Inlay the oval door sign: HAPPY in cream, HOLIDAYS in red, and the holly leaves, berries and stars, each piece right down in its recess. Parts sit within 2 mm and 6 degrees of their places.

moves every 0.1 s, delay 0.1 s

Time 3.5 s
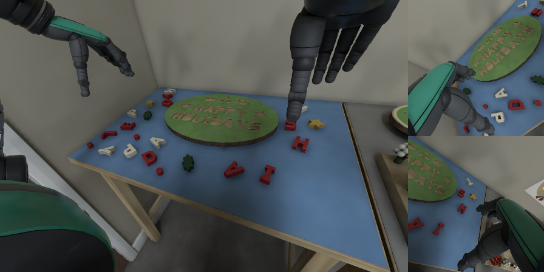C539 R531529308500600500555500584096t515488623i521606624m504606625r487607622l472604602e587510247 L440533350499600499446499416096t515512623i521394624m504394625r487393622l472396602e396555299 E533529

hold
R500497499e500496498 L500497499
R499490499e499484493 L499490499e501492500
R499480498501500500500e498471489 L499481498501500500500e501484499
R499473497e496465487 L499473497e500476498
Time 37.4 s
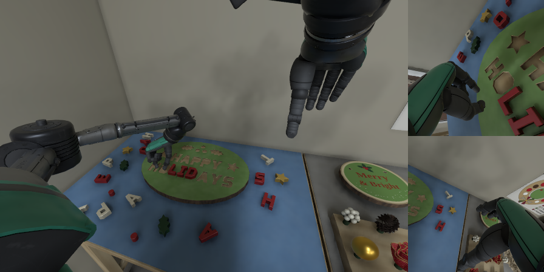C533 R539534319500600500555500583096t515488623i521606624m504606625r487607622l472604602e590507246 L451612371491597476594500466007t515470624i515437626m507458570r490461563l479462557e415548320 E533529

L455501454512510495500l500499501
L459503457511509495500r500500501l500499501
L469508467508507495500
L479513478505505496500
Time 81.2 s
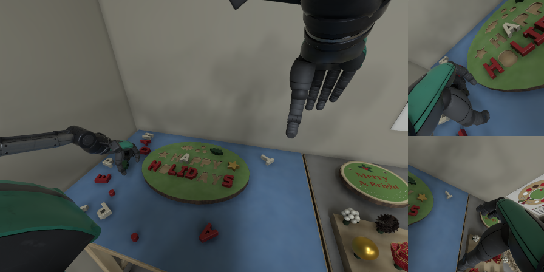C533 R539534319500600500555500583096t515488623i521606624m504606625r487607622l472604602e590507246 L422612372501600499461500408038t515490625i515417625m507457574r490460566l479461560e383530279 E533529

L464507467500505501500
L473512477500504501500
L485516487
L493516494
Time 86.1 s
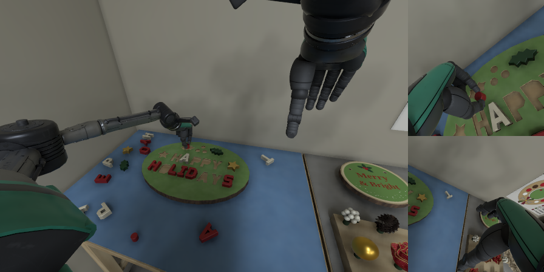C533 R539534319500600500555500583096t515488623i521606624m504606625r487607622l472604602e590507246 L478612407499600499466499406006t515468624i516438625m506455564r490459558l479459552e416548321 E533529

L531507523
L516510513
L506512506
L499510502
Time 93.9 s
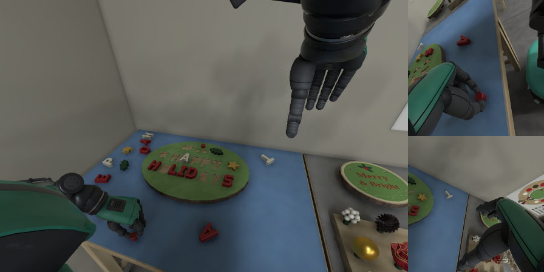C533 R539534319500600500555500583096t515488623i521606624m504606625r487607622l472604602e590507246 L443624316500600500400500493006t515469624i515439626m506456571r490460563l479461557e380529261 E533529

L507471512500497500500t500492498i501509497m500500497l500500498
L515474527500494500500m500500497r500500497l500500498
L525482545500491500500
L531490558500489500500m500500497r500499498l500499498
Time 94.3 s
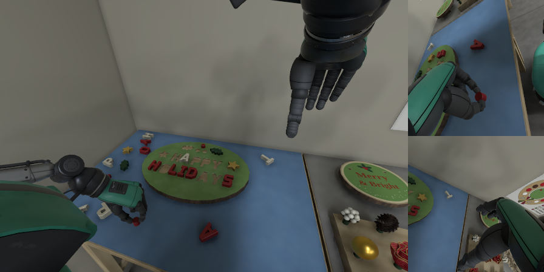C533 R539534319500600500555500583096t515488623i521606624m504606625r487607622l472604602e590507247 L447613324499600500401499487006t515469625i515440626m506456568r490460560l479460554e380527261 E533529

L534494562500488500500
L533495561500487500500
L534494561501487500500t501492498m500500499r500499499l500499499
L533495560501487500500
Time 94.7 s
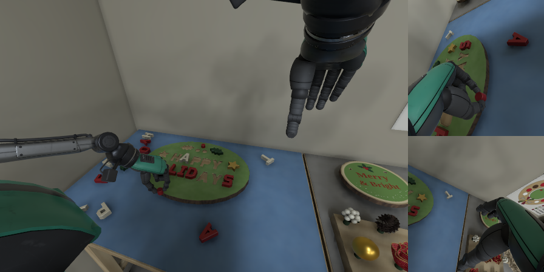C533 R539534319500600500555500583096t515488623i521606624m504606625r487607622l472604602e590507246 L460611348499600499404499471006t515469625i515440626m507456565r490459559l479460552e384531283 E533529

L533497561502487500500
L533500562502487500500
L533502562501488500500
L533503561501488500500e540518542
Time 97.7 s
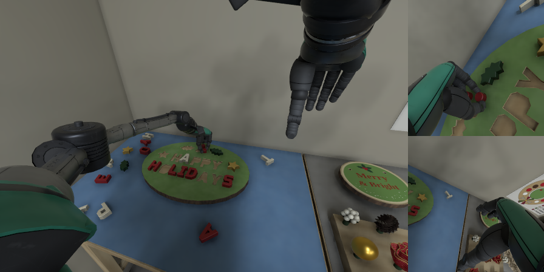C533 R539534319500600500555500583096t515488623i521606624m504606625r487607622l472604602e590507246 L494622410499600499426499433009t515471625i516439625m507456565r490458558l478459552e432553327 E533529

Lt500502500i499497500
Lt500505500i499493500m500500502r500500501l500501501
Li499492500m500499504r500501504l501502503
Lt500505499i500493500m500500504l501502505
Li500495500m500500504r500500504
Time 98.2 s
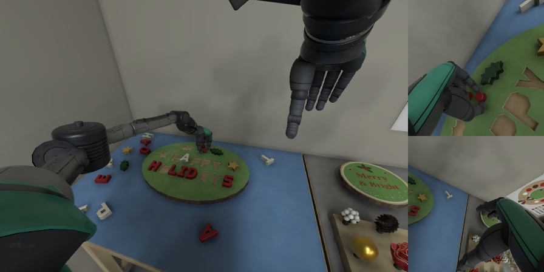C533 R539534319500600500555500583096t515488623i521606624m504606625r487607622l472604602e590507246 L494622410499600499426499433014t515474625i515435625m507456567r490458559l478460553e432553327 E533529

L500499500i500496500r499500503l500500503
L500490499t500498500m500500502l500500503
L499480498t500497501m499500502r500500502l500500502
L492474493i500502501m499500502r500500502l500500502
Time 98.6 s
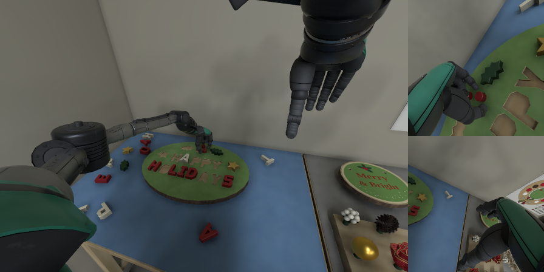C533 R539534319500600500555500583096t515488623i521606624m504606625r487607622l472604602e590507246 L494622409499600499426498433019t515477624i515430625m507456571r490459564l479461558e431553327 E533529

L482477485500499500500t500498500i500503500m500500502
L465485472m500500502r500501501
L452492460500499500500i500502500
L444496454500498500500
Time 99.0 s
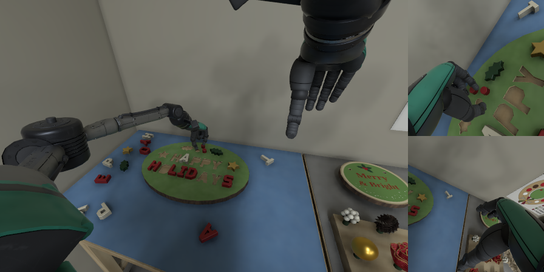C533 R539534319500600500555500583096t515488623i521606624m504606625r487607622l472604602e590507246 L487613404499600500426499432015t515474624i515432625m506456573r490459566l478461560e419548323 E533529

L443497452m500500501
L444497452499498500500
L444497452499498500500
L444499453e463480446
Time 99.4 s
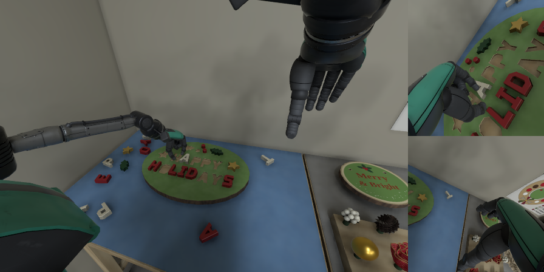C533 R539534319500600500555500583096t515488623i521606624m504606625r487607622l472604602e591507246 L465611385499600501428500430014t515474624i515432626m506456574r490460566l478461560e397541305 E533529

L443501453499498500500
L444502453499498499500
L444504452
L444504453499498500500
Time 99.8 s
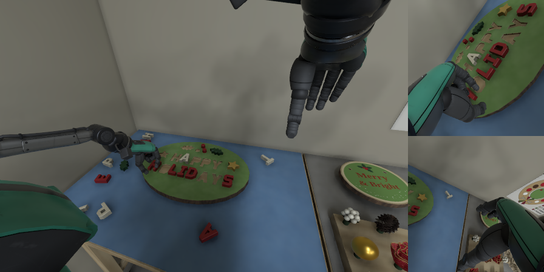C533 R539534319500600500555500583096t515488623i521606624m504606625r487607622l472604602e590507246 L443611366499600501430500428014t515474624i515432626m506456574r490460566l478461560e384533283 E533529

L444504453499498500500
L445504455499498500500e495501440
L450506458
L462510468499499500500
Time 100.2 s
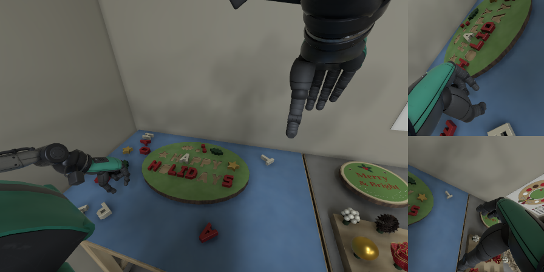C533 R539534319500600500555500583096t515488623i521606624m504606625r487607622l472604602e590507246 L421612347499600501432500426014t515474624i515432626m506456574r490460566l479461560e380529259 E533529

L474514479
L487516490
L495515497
L499509500
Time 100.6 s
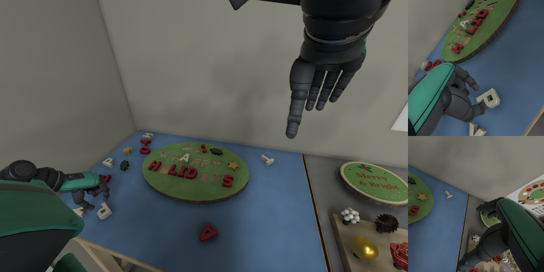C533 R539534319500600500555500583096t515488623i521606624m504606625r487607622l472604602e590507246 L409617338499600500433500426014t515474624i515432626m506456574r490460566l478461560e380532248 E533529

hold
hold
hold
hold
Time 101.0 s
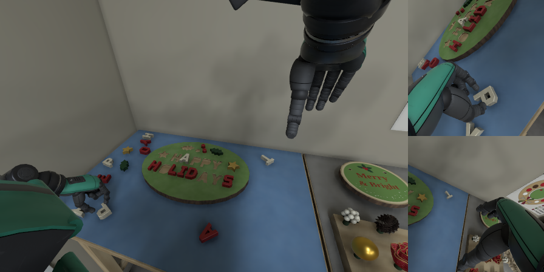C533 R539534319500600500555500583096t515488623i521606624m504606625r487607622l472604602e590507246 L409620337499600500433499426014t515474624i515432626m506456574r490460566l479461560e380533248 E533529

L504504498t500506500i500495499
L507508496t500512500i500489499
L506511497i500490500
L502510499500500499500
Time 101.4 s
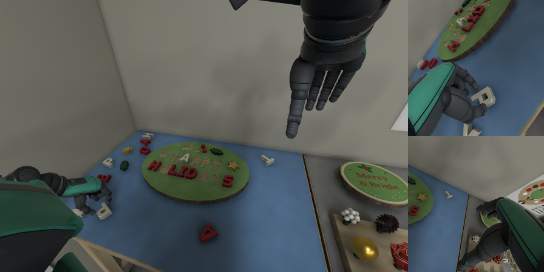C533 R539534319500600500555500583096t515488623i521606624m504606625r487607622l472604602e590507246 L410621337499600500433499426022t515479624i515428625m506456574r490460566l479461560e380533249 E533529

L500509500
L500507500
L500504500
hold
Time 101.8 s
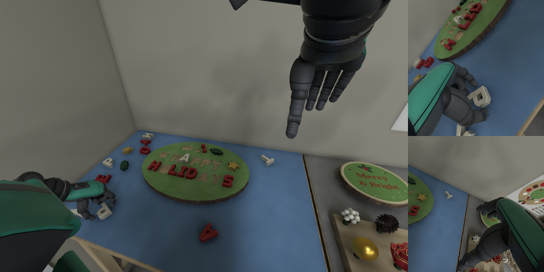C533 R539534319500600500555500583096t515488623i521606624m504606625r487607622l472604602e590507246 L411625336500600499433500426032t515485624i515421625m506456574r490460566l479461560e380534250 E533529

hold
hold
L500500500t500494500i500505500
hold
Li500505500
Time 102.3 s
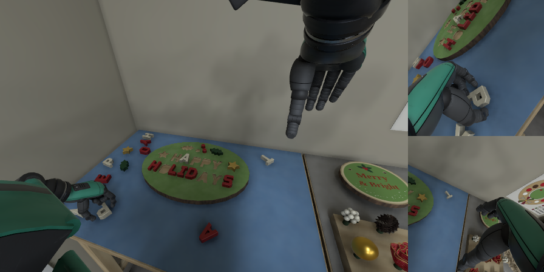C533 R539534319500600500555500583096t515488623i521606624m504606625r487607622l472604602e590507246 L411626336500600500433500426028t515483624i515424625m506456574r490460566l478461560e380535250 E533529

Lt500496500i500505500
Lt500497500i500505500
Lt500497500i500505500
Lt500496500i500505500
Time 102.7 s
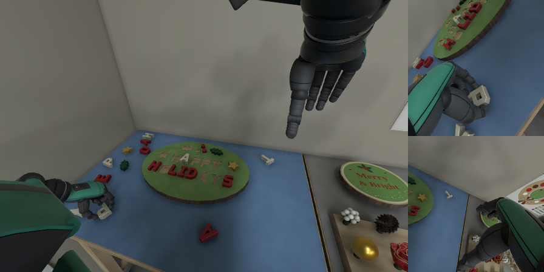C533 R539534319500600500555500583096t515488623i521606624m504606625r487607622l472604602e590507246 L411626336500600500433500426020t515478624i516430626m506456574r490460566l479461560e380535250 E533529

Lt500498500i500503500
Lt500492499i500509498m500500498r500500498l500500498
Lt501486497i502515496m500500497r500500497l501500497
L500494500t501483496i502517495m500500497r500500497
L500484500t501481495i502518495m500500497r500500497l501499497
L504475502500497500500m500500497r500500497
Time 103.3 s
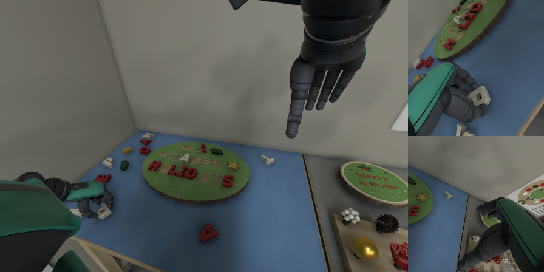C533 R539534319500600500555500583096t515488623i521606624m504606625r487607622l472604602e590507246 L411624336500600500433500426018t515477624i515432625m506456571r490460563l479461557e380534250 E533529

L512471507500492500500m500500497r500500497l500500498
L518475512500488500500i503518495m500500497r500500497l500500498
L521485514500486500500
L521493514500486500500m500500497r500499497l500499498
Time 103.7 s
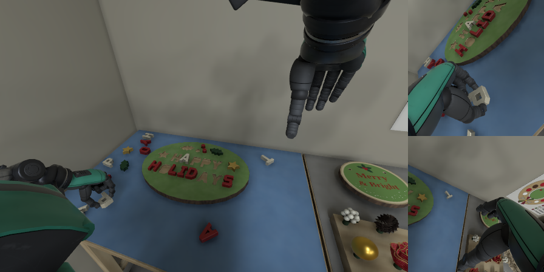C533 R539534319500600500555500583096t515488623i521606624m504606625r487607622l472604602e590507246 L415614340500600500442500418017t515476624i515432625m506456567r490460559l479460554e381526250 E533529

L522496514500486500500e508469532
L523496513500486499500m500500497l500499498e505485524
L525496514500484499500e498511513
L531496519500479499500m500499498r500499499l500499499e491536511
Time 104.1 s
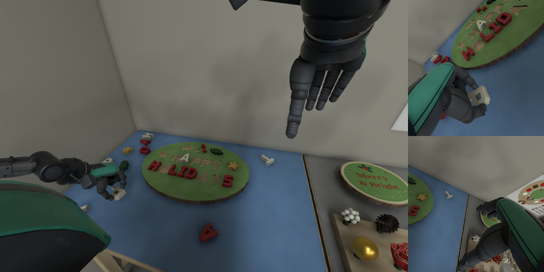C533 R539534319500600500555500583096t515488623i521606624m504606625r487607622l472604602e590507246 L424612345500600499459499409017t515476624i515432625m506456564r490459557l478459552e383515261 E533529

L536496525500474500500e492544524
L542495531501470500500e500541545
L549495534501466501500r499499499e512534567
L554496537501463501500e526531582
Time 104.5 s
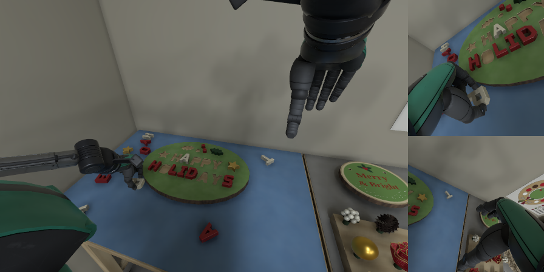C533 R539534319500600500555500583096t515488623i521606624m504606625r487607622l472604602e591507247 L440611356501600499494499400018t515476624i515432625m506455563r490458556l478458551e381530271 E533529

L556498538500461501500
L556500538500461500500
L557501537500462501500e568519577
L556503536500462501500e579515567
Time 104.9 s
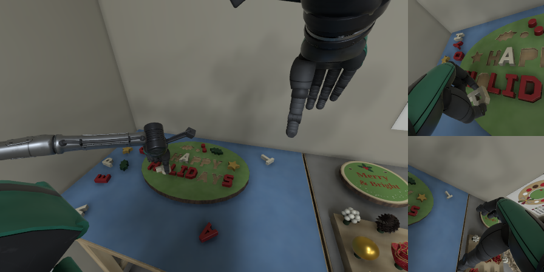C533 R539534319500600500555500583096t515488623i521606624m504606625r487607622l472604602e590507246 L462610371501600500545500411018t515476624i515432625m506455563r490458556l478458551e396541304 E533529

L556504536500462501500e587513555
L554504534500463501500e588513540
L551504531500466501500e588512527
L543504526500471501500
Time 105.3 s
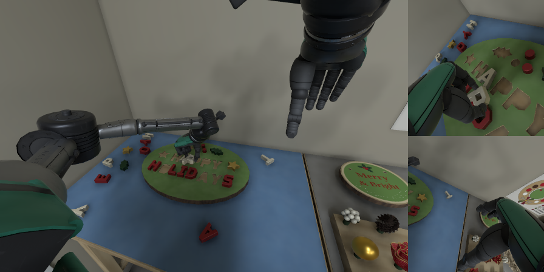C533 R539534319500600500555500583096t515488623i521606624m504606625r487607622l472604602e590507246 L483612385499600500583501445018t515476624i515432625m506455563r490458556l478458551e428547327 E533529

L532506519500479500500
L520509512500487500500
L508512506500494500500
L501511502
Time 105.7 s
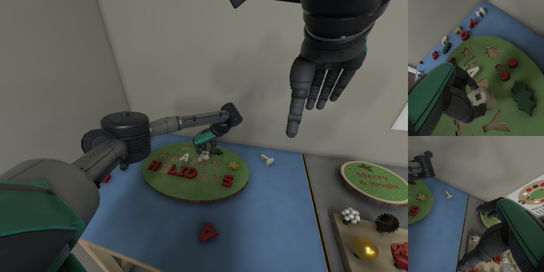C533 R539534319500600500555500583096t515488623i521606624m504606625r487607622l472604602e590507246 L495615392498600500595501469018t515476624i515432625m506455563r490458556l478458551e455550330 E533529

hold
hold
L500500500
hold
hold
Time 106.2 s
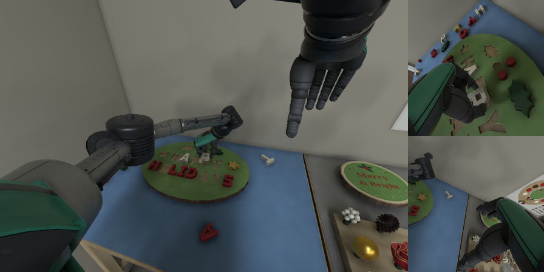C533 R539534319500600500555500583096t515488623i521606624m504606625r487607622l472604602e590507246 L495617393498600500595501469018t515476624i515432625m506455563r490458556l478458551e458552330 E533529

L501502499
L502505498499500500500
L502507498
L501507499
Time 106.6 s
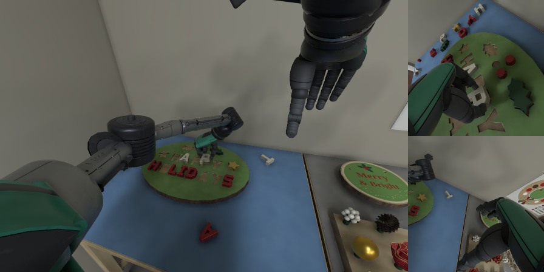C533 R539534319500600500555500583096t515488623i521606624m504606625r487607622l472604602e590507246 L496619392498600499595501469018t515476624i515432625m506455563r490458556l478458551e459552330 E533529

L499507500
L499507500
L500505500
L500504500
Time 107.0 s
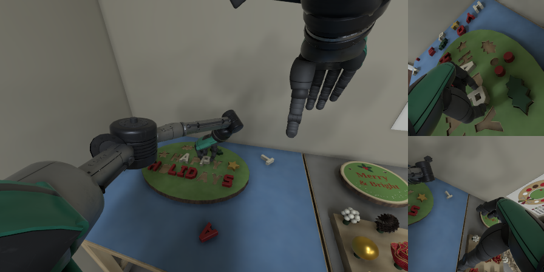C533 R539534319500600500555500583096t515488623i521606624m504606625r487607622l472604602e590507247 L496621392498600499595501469018t514476624i515432625m506455563r490458556l478458551e459554330 E533529

hold
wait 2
L500501500t501489498i502511498
Lt500498500i500502500
Lt500501500i500499500
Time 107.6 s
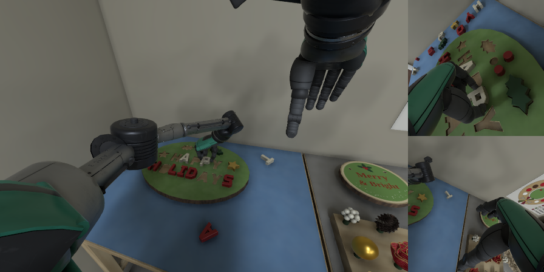C533 R539534319500600500555500583096t515488623i521606624m504606625r487607622l472604602e590507246 L496621392498600499595501469018t514476624i515431626m506455563r490458556l478458551e459554330 E533529

Lt500501500i500499500
Lt500502500i500498500
Lt500502500i500498500
Lt500505500i500494500m500501503r500501502l500501502
Lt501506500i500496500m500501506r500501504l501502503
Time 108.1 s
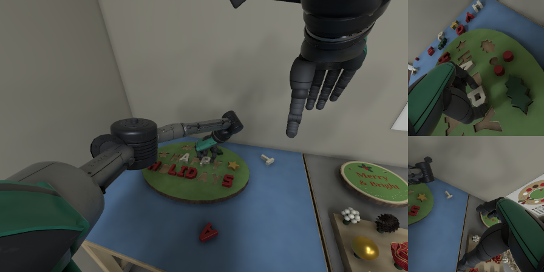C533 R539534319500600500555500583096t515488623i521606624m504606625r487607622l472604602e590507246 L496622392499600499595501469022t514478624i515429626m506455563r490458556l478458551e459554329 E533529

Lt501506500r501503505l501502506
Lt501503500m500500506r500501506l500500504
L500495500t500499500m500500505l500500503
L500485500t500497500m500500505r500499503l500500502
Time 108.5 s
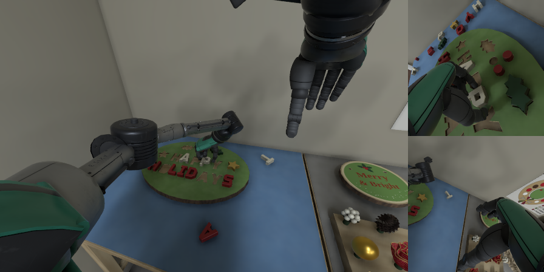C533 R539534319500600500555500583096t515488623i521606624m504606625r487607622l472604602e590507246 L496622392498600499595501469029t515484624i515425626m506456569r490460561l478460556e459554329 E533529

L496478498m500500502r500500502
L487477495m500500501r500500502
L473482490m500500501l501500501e463488502
L453489483499501500500r500500501
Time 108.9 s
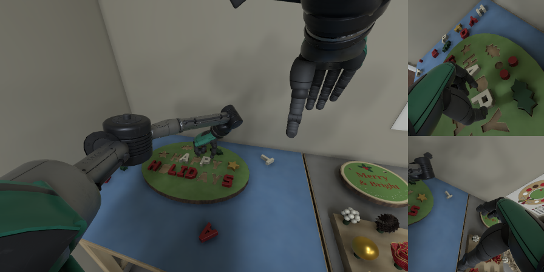C533 R539534319500600500555500583096t515488623i521606624m504606625r487607622l472604602e590507246 L494615391498600499595501469027t515482624i515425626m506456573r490460565l478460558e454551330 E533529

L438494477499502500500
L431496474l500501501
L431496473500502500500
L431497474
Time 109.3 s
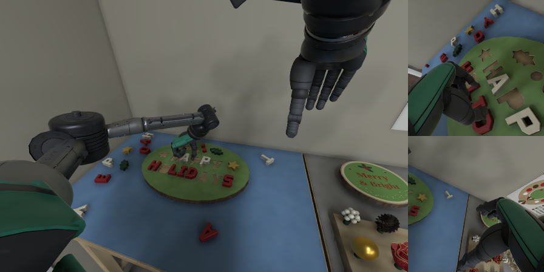C533 R539534319500600500555500583096t515488623i521606624m504606625r487607622l472604602e590507246 L472611383499600499595501467026t515482624i515424626m506456574r490460566l479461559e429548327 E533529

L432497474499502500500
L432497474499502500500
L432498474
L432499474500502500500
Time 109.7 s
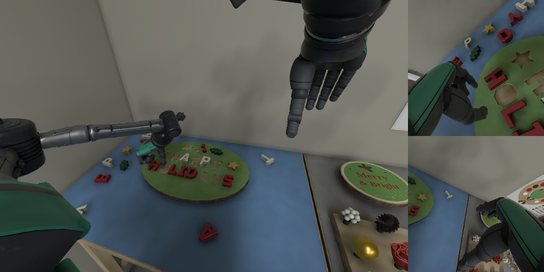C533 R539534319500600500555500583096t515488623i521606624m504606625r487607622l472604602e590507246 L445610373499600499594501465026t515482624i515424626m506456574r490460566l479461560e404543312 E533529

L432500474
L432501474500502500500e468485447
L432502475e473486445
L433504475500502500500e479487445
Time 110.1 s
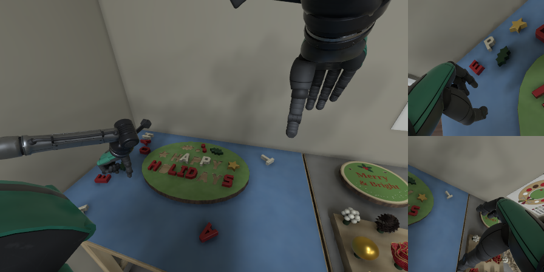C533 R539534319500600500555500583096t515488623i521606624m504606625r487607622l472604602e590507246 L417610363499600500593501462026t515482624i515424626m506456574r490460566l479461560e388536292 E533529

L432504474e485485448
L433504474500502500500e490485450
L434502475500502500500e494486454
L436503476e497489460
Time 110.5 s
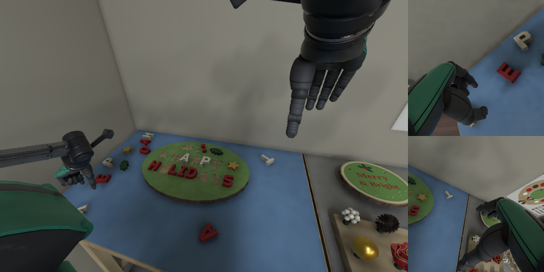C533 R539534319500600500555500583096t515488623i521606624m504606625r487607622l472604602e590507246 L390612352500600499592500460026t515482624i515424626m506456574r490460566l479461560e381531270 E533529

L444504479500501500500
L459510484
L475514491501501501500
L489515497
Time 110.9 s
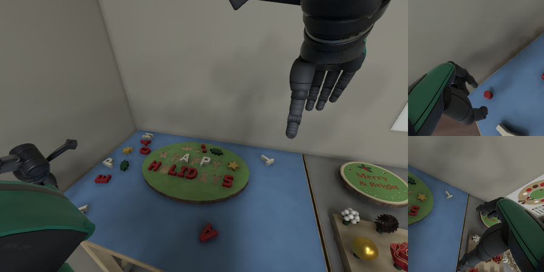C533 R539534319500600500555500583096t515488623i521606624m504606625r487607622l472604602e590507246 L368615344500600499591499458026t515482624i515424626m506456574r490460566l479461560e380527258 E533529

L497512499
L501507500500500500500
hold
hold
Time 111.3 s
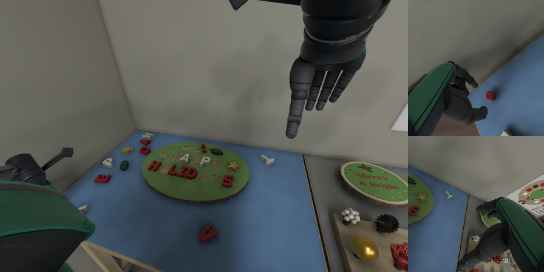C533 R539534319500600500555500583096t515488623i521606624m504606625r487607622l472604602e590507246 L365620343499600500591500458026t515482624i515424626m506456574r490460566l479461560e380528258 E533529

hold
L503503506t500496500i500505499
L505508512499500500500t500497500
L504511511t501492499i501510498m500500498r500500498l500499498
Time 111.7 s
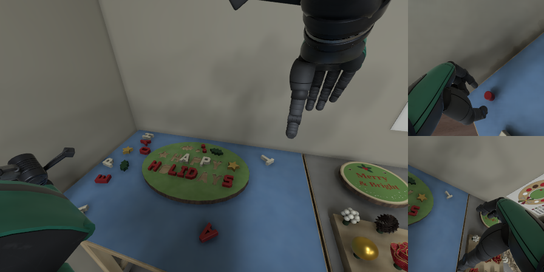C533 R539534319500600500555500583096t515488623i521606624m504606625r487607622l472604602e590507246 L366620344500600500591500458023t515480624i515427625m506456574r490460566l479461560e380528260 E533529

L502511505t500501500i501500500m499500500r500500501l501500500
L500509500t501495499i501505499m500500499r500500499l500500499
L501507499t499501501i499497501m500500501r500500501l500500501
L500504499t500495500i500504500r500500499l500500499
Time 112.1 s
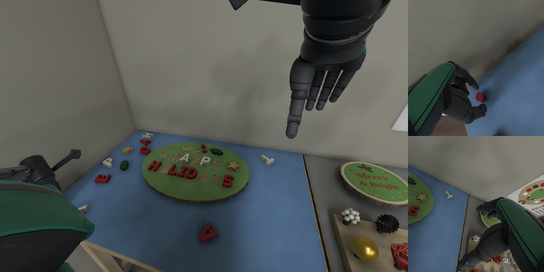C533 R539534319500600500555500583096t515488623i521606624m504606625r487607622l472604602e590507246 L366625346500600499591500458017t516476624i516432624m506456573r490460565l479461559e380530264 E533529

Lt501490498i501509498m500500497r500500498l501499498
Lt500502500i500498500m500500501r500500501l500500501
Lm500500501
Ll500500501
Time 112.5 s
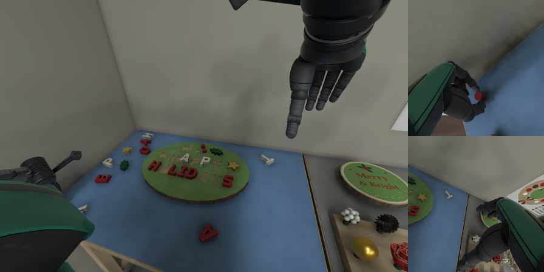C533 R539534319500600500555500583096t515488623i521606624m504606625r487607622l472604602e590507246 L366626346500600499591500458012t516472624i516434624m506456573r490460565l479461559e380530265 E533529

Lt499497501i499502501
Lt500495500i500503500l501500500
Lt500494500i500504500
Lt500494500i500505500
